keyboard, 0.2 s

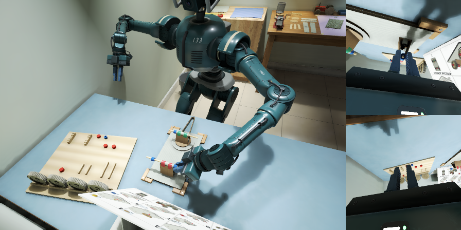R -344 551 881, -16 79 -60, 97 0 -26, 16. L -36 643 387, -64 71 29, -41 1 -91, 14. Base. Camera 712, -6 69 72, 100 9 0

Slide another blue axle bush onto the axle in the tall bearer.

R> d16 f1 s42 k1 x6 L> x6
